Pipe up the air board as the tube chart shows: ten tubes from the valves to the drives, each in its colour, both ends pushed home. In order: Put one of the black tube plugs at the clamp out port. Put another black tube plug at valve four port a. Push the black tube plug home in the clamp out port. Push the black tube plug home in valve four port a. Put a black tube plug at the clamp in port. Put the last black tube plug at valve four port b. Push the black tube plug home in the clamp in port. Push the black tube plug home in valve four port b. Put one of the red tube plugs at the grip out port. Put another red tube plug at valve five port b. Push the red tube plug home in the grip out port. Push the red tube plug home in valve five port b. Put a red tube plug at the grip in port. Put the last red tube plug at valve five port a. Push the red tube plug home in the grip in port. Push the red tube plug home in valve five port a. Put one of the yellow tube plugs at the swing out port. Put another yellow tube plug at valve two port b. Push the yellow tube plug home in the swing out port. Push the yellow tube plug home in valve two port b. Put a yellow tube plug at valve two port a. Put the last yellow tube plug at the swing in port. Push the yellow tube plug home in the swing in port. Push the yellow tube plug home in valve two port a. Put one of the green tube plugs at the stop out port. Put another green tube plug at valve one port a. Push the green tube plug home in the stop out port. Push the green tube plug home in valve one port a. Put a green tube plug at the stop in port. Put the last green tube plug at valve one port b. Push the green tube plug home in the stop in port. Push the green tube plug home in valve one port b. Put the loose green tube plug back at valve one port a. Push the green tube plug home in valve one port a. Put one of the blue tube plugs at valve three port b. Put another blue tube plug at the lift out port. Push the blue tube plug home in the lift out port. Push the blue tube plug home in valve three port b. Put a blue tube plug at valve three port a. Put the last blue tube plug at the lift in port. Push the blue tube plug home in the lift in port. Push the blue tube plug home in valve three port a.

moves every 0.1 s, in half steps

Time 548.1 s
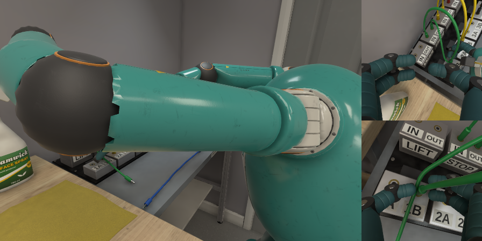C518 R433581408438571534521474594016t500483629i512516630m488516630e522515435 L420537392480570568596526501016t500517630i512484631m488484631e479507296

hold
hold
Rt500504500i500495500m500495500
hold
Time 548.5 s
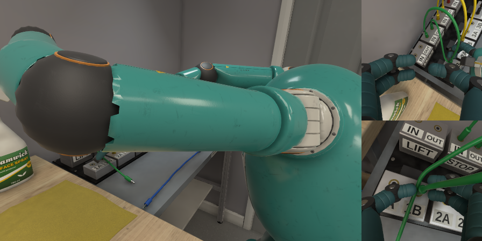C518 R433581408438571534521474594013t500485629i512515630m488514630e522515435 L420537392480570568596526501016t500517630i512484631m488484631e479507296

Rt500504500i500495500
Rt500504500i500495500m500495500
Ri500495500m500500501
Rt500501500i500495500m500501500
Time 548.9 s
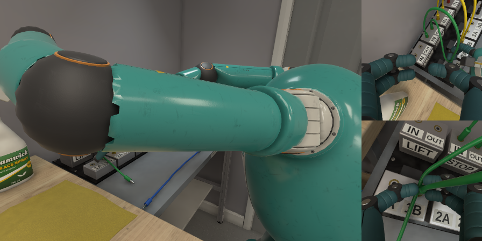C518 R433581408438571534521474594007t500487630i512510631m488511631e522515435 L420537392480570568596526501016t500517630i512484631m488484631e479507296

Rt500499500i500495500m500501500
Ri500494500
Ri500494499
Rt500500499i500494499
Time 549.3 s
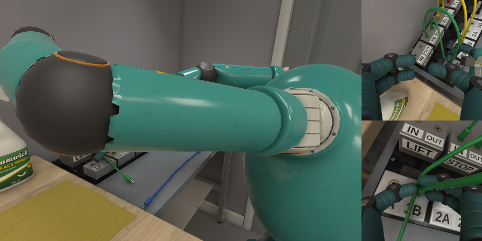C518 R433581408438571534521474594006t500485630i512505631m488512631e522515435 L420537392480570568596526501016t500517630i512484631m488484631e479507296

Rt500505497i500497497m500497498
Rt500513492i500492494m500491495
Rt500501500i500496500m500495500
Rt500503498i500498499m500498499
